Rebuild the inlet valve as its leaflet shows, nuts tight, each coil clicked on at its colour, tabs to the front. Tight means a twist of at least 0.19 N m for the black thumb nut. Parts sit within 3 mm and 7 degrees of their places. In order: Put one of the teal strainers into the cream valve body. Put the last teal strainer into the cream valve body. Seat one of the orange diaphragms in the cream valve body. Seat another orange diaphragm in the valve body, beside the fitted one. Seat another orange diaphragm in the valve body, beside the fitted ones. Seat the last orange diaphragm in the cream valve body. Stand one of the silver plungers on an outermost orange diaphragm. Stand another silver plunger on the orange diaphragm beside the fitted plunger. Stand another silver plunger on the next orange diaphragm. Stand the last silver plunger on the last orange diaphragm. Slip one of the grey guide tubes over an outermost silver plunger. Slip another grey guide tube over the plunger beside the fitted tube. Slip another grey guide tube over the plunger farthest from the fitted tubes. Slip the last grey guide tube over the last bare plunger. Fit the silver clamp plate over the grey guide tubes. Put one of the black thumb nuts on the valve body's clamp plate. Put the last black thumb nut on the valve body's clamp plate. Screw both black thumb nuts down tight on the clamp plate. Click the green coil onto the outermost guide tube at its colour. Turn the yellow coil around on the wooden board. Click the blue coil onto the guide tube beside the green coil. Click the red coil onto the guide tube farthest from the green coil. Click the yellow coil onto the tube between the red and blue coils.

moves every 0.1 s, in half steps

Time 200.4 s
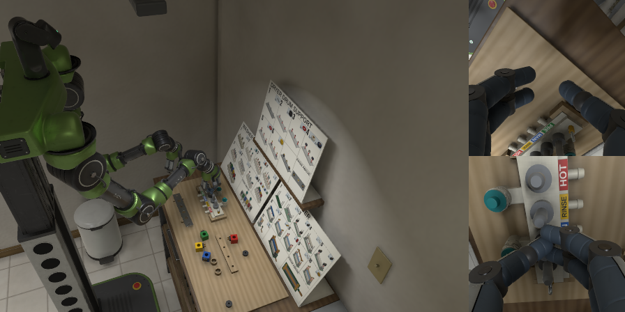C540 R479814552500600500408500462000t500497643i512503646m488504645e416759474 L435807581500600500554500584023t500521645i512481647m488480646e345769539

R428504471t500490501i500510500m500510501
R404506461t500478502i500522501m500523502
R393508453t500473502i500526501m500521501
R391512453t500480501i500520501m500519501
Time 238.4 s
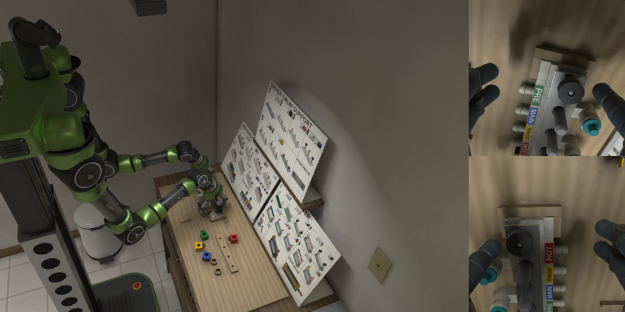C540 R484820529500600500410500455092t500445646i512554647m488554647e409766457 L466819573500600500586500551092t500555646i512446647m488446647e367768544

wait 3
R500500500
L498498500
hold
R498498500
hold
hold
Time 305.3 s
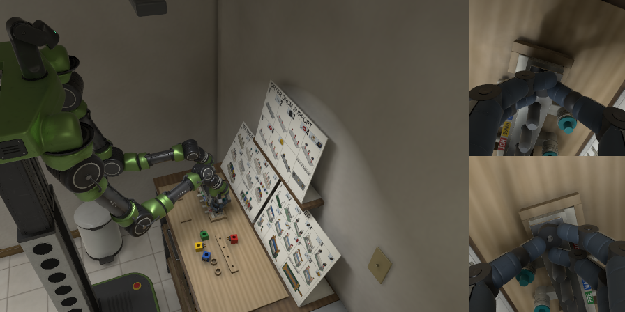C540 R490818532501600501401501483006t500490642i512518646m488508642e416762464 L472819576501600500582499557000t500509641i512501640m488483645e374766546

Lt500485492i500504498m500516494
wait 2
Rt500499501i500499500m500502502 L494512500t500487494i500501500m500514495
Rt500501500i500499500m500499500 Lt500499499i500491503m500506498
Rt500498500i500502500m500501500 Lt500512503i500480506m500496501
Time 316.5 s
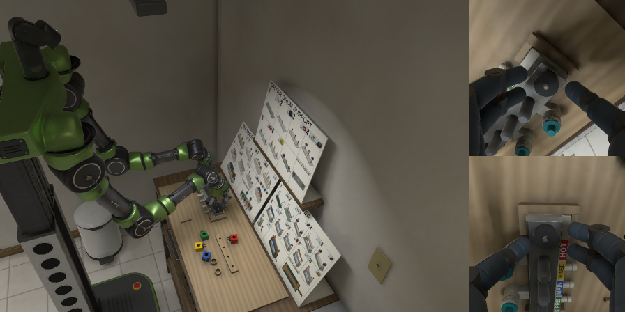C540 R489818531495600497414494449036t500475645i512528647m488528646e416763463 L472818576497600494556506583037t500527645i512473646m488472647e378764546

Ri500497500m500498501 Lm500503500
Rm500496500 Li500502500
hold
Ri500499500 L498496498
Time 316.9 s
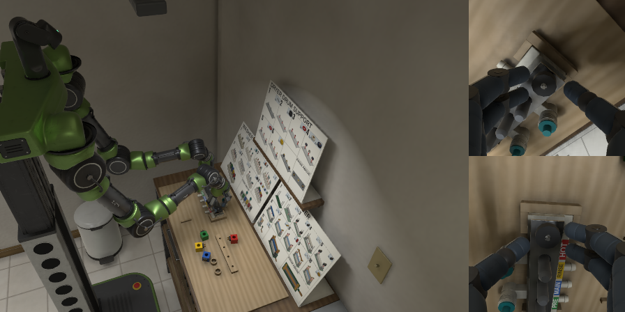C540 R490818532494600497415493447033t500475645i512525646m488525647e417762463 L472818576496600493554508584033t500525645i512475647m488475646e380764546

hold
Ri500499500m500499500 Li500501500m500501500
R502504498t500502500i500498500m500498500 L500502498t500498500i500502500m500502500
R504508498t500500501i500499500m500499500 L500506496t500500501i500501500m500501500
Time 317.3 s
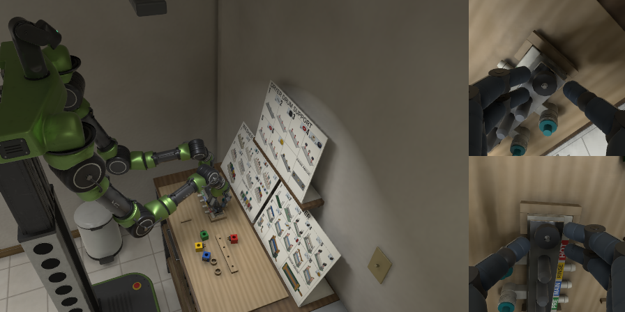C540 R490818532494600497415493447031t500476645i512524646m488524647e417762463 L472818576496600493554508584031t500524645i512477646m488476646e380764546

R504510496 L500510496
R500510496 L500510498t500501500
R498510498 L500510498
R498508500t500503500i500499500m500499500 Lt500497500i500501500m500501500
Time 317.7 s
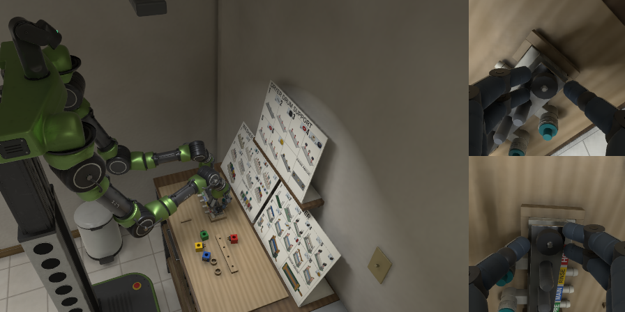C540 R490820531494600497415493447032t500475646i512524646m488524647e417762463 L472820575496600493554508584031t500525645i512477646m488476646e380764546

Rt500506499i500495500m500495500 L498504500t500495500i500505500m500505500
L498500500t500495500
R500500498t500506500i500496500m500495500 Lt500495500i500505500m500505500
Ri500495500m500495500 Lt500495500i500505500m500505500
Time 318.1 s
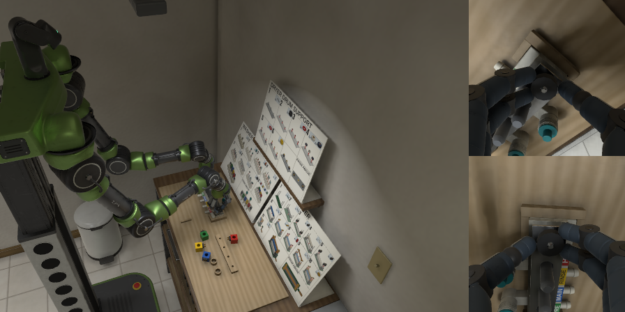C540 R491821531494600497415493447021t500482645i512519646m488519647e417762463 L472820576496600493554507584021t500520646i512482646m488481647e380764546

Rt500504500m500495500 Lt500495500i500505500m500505500
Rt500505500i500495500m500495500 Lt500500499i500505500m500505500
Rt500505500i500495500m500495500 Lt500500499i500505500m500506500
R498502498t500505500i500494500m500494500 Li500505500m500507499
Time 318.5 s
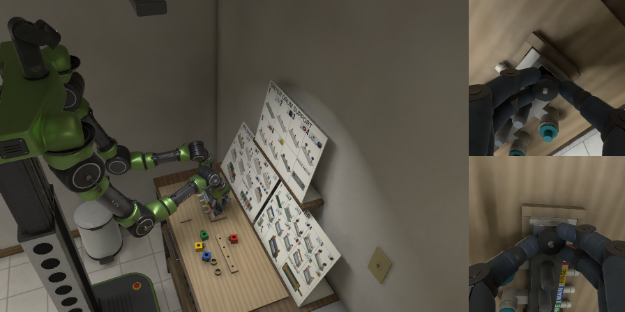C540 R491820532494600497415494447014t500485646i512517647m488515647e417762463 L472820576496600493554508584019t500521646i512486647m488483648e380764546

Rt500506500i500499500m500494500 Li500506500m500508499
Rt500502499i500497499m500498499 Lt500499500i500506500m500508499
Rt500510496i500491497m500493497 L502502500i500507500m500508499
Rt500516493i500486495m500488495 Li500508499m500509499
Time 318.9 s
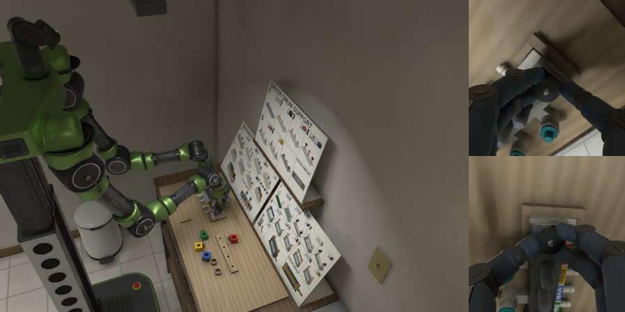C540 R490820532494600497415494447011t500486646i512516647m488512647e417762463 L471820576496600493554508584017t500521646i512490648m488485648e380764546

Rt500520491i500484494m500486494 Li500507499m500510498
Lt500494498i500505498m500508497
Rt500515493 Lt500488496i500508496m500513495
Rt500514494 Lt500482493i500512494m500517493
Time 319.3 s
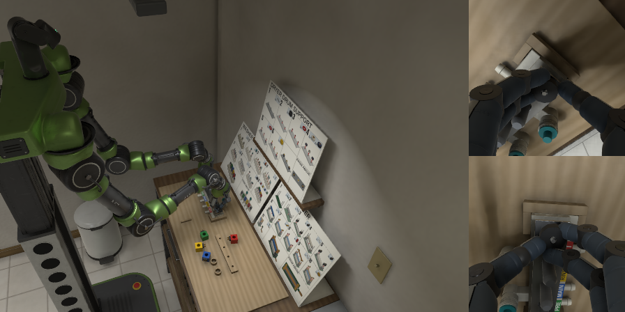C540 R490820533494600497416494447002t500491643i512519648m488501642e418762464 L471820576496600493554508584009t500516644i512495646m488485648e380764546

Rt500513495m500497499 Li500512494m500519493
Rm500500501
Rt500511495i500482494m500502501 Li500505497
Lm500520492
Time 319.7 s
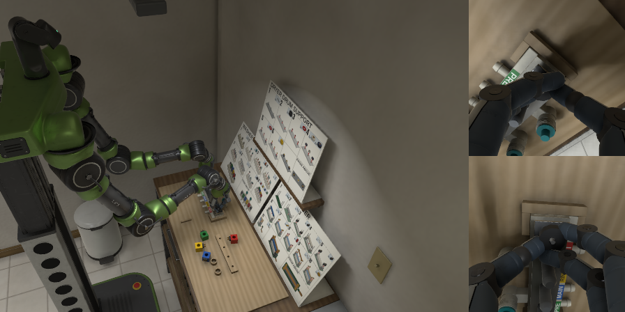C540 R490820532494600497416493447001t500491644i512519648m488499642e418762463 L473820576497600493553507584000t500511642i512508640m488485648e380764546

Ri500483494 Li500498501
Li500497502
Rt500511495 Lm500510496
Li500498502m500504499
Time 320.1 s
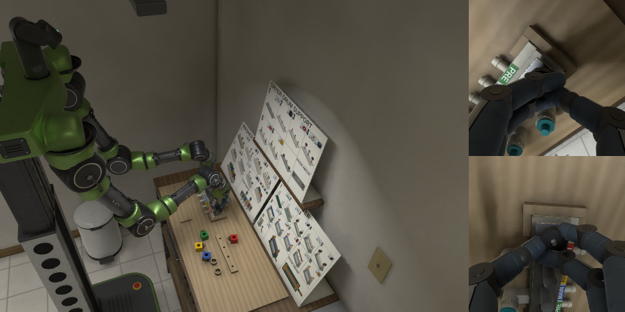C540 R491820532494600497416493447000t500491643i512518648m488497640e418762463 L473819576498600494554507584000t500505640i512508640m488503641e380764546

Lt500497500i500499502
Lm500501500
Rm500505503 Lt500496499m500501500
hold
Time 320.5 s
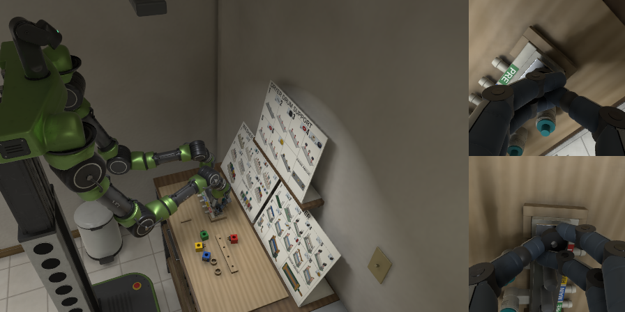C540 R491820532494600497415493447000t500491644i512517647m488496640e418762463 L473819576497600494554507584000t500505640i512509640m488504642e380764546

Ri500485495 Lt500497499
L490508498t500496499i500499501
Lm500501500
hold
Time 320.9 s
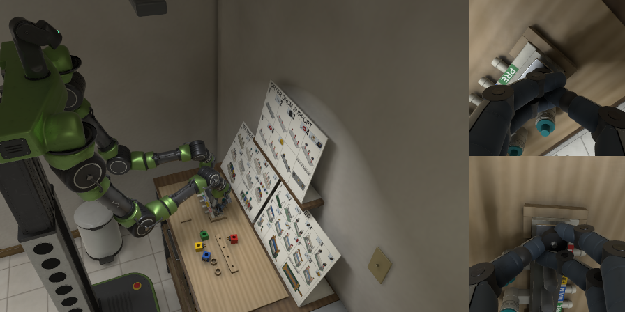C540 R491820532494600497415494447000t500491644i512516647m488495639e417762463 L473819576498600494554507584000t500504640i512509641m488504642e380764546

Lt500497499
hold
hold
R494496496t500507497i500491497m500504502 L490502498t500498500i500498502m500499501
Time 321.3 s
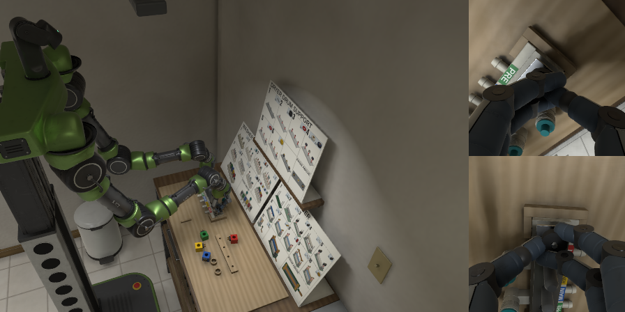C540 R491820532494600497415494447000t500491644i512515647m488495639e417762463 L473819576498600494554507584000t500504640i512509641m488505642e380764546

R494490498t500501499i500498499m500502501 L488496498t500508503i500485505m500488504
R494484498t500499500i500501500m500503501 L488490498t500523505i500468507m500475505
R494482498t500498500i500502500m500504501 L490488498502500502500t500530505i500462506m500462505
R496484496504498492500t500497500i500502499m500505501 L490490496506498498500t500531506i500463507
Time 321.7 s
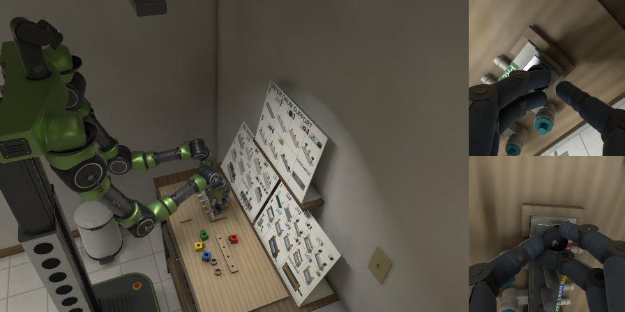C540 R491819532494600497416493447003t500488644i512521649m488496640e417762463 L473817576497600494554506584019t500524645i512489644m488488644e380764546

R496488496506496488500t500495500i500502499m500511502 L488498494512496494500t500519502i500471504m500468503
R496492496506496488500t500485501i500509498m500523505 Li500478501m500480501
Rt500476501i500517499m500529506 Li500490500m500493500
Rt500481501i500513499m500527504 Li500496500m500499500
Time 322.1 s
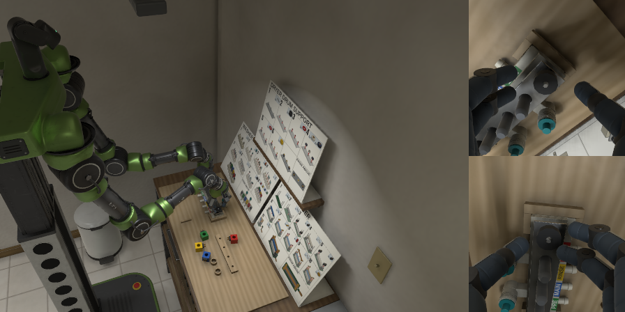C540 R490818531500600500416500445040t500469645i512532647m488521645e414764460 L472817575500600499552501585056t500536646i512463647m488462647e377765545

Rm500518502 Lt500501500m500502500
Rm500510501 L500500500i500501500
hold
hold
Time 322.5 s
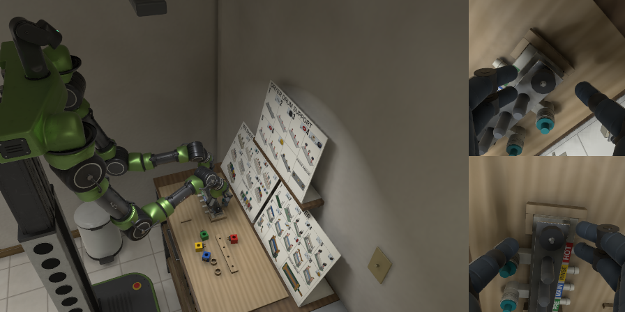C540 R491818531500600500416500445055t500463646i512536646m488534647e415764461 L472818576500600499552501585056t500537646i512464647m488464647e378765545

hold
Rm500501500
Rt500505500i500495500m500495500 L498500498t500495500i500505500m500505500
R496500500500502500500 L498502498
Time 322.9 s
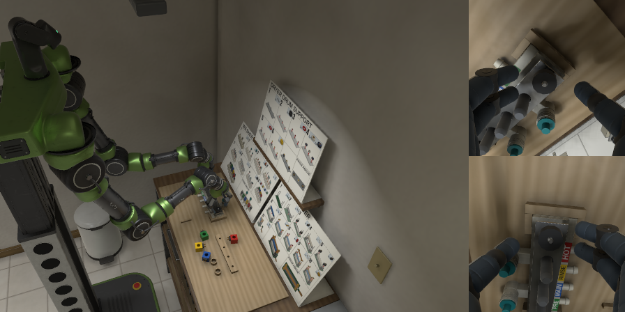C540 R490818531500600500416500445051t500465646i512534646m488533647e414764461 L472818575500600499552501585052t500535646i512466647m488466647e378765545

R494504498t500510500i500490500m500495500 L498506498502502500500t500493500i500507500m500507500
R492508498t500505500i500495500m500495500 L498508498t500493498i500506499m500506499
R496510498t500505500i500495500m500495500 L498510498t500497500i500503500m500503500
R498510500t500504500i500495500m500494500 L498510500t500495500i500505500m500505500
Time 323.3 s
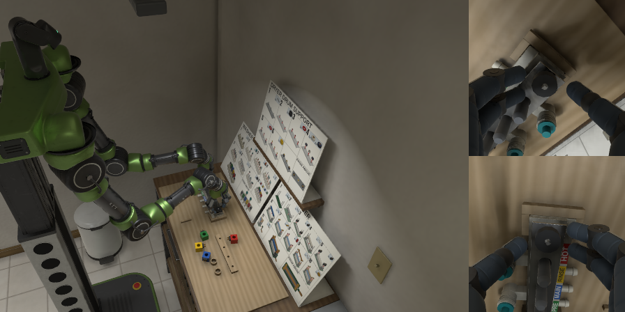C540 R490819531500600500416500446037t500473646i512527647m488527647e414764460 L472819575500600500553500585039t500528645i512472646m488472646e377765545

R500508500t500512500i500488500m500488500 L498508500t500490500i500511500m500511500
Rt500512500i500488500m500487500 Lt500489500i500512500m500512500
R498500498502502500500t500506500i500495500m500495500 Lt500489500i500512500m500512500
Rt500506498i500495499m500493498 L498500498500502500500t500496499i500503499m500503499
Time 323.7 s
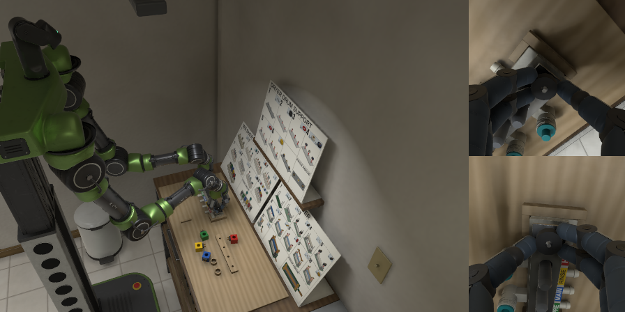C540 R490820531500600500416500446018t500482646i512518647m488517647e414764460 L472820575500600500553500585017t500517645i512483647m488483647e377765545

R498500498500514500500t500508497i500493498m500493498 L498500500500514500500t500487495i500510496m500511496
R500498500500534500500t500508497 L498500500500534500500t500479490i500517493m500517493
R498498500500552500500t500508497i500493498m500493498 L498498500500552500500t500475488i500520492m500520492
R498498500500562500500t500508497 L496498498500562500500t500478489
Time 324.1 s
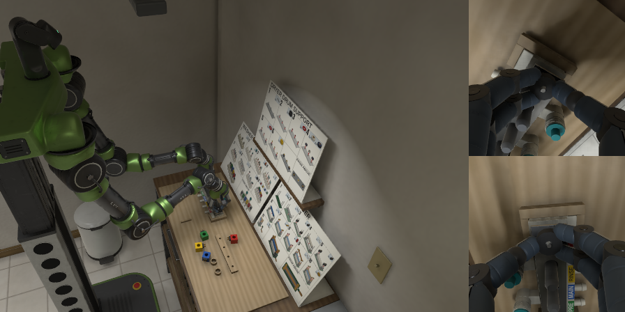C540 R490820531499600500406500465012t500486644i512514646m488514646e414764461 L472820575499600500570501571008t500512643i512486646m488488645e376765545

R498498500500554498500t500508497i500494498m500493498 L496498500500554498500m500515493
R498498500500534498500t500509497i500493498 L496498500500534498500i500519492m500514494
Rt500505499i500496499m500496499 L494500500500516500500t500489495i500511496m500507497
Rt500499500i500501500m500501500 Lt500501501i500501500m500498501
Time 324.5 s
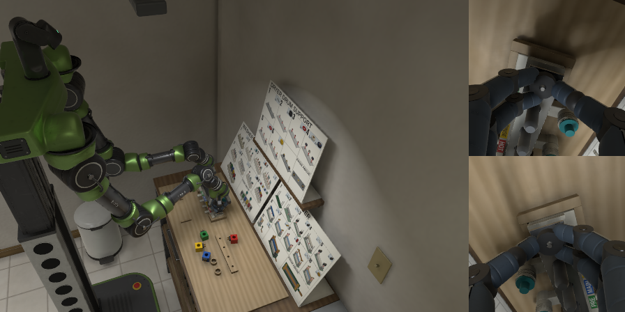C540 R490820531500600500401500484011t500486645i512514646m488514647e415763464 L473820575500600500582500557008t500512643i512484646m488490645e373766545

Rt500498500i500502500m500503500 L494498500t500502501i500499500m500497501
Rt500497500i500503500m500503500 Lt500503500i500499499m500495500
Rt500497500i500504500m500504500 Lt500503499i500498499m500494500
Rt500494500i500506500m500507500 Lt500506500i500496500m500491501
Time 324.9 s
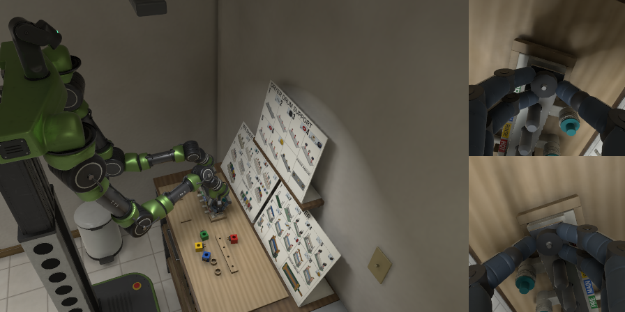C540 R490820531500600500401500485021t500481645i512519647m488518647e415763464 L472820575500600500583500556019t500518644i512480646m488484645e373766545

R496498500t500494500i500506500 Lt500506501i500496500m500492501
Rt500496500m500504500 Lt500505501
Ri500502500 Lm500497501
Lm500498501
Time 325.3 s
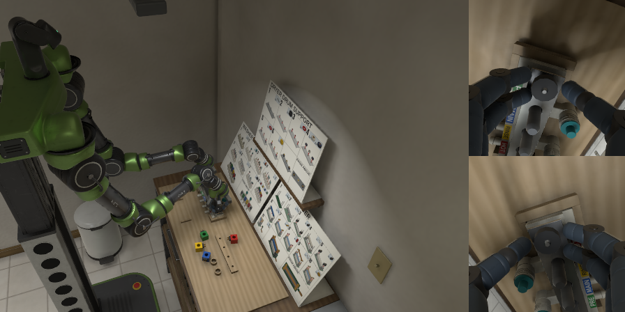C540 R490820532500600500401500485030t500476645i512523647m488523647e415763464 L472820576500600500583501556029t500523645i512477646m488478646e373766546

R500498496500476500500 L500498498500476500500
R498498496500434502500 L498498498500434500500
R500498496500418500500t500507500i500493500m500492500 L498498498500416500500t500494500i500507500m500508500
R500498498500440498500t500502500i500499500m500498500 L500498498502440498500t500498500i500501500m500502500
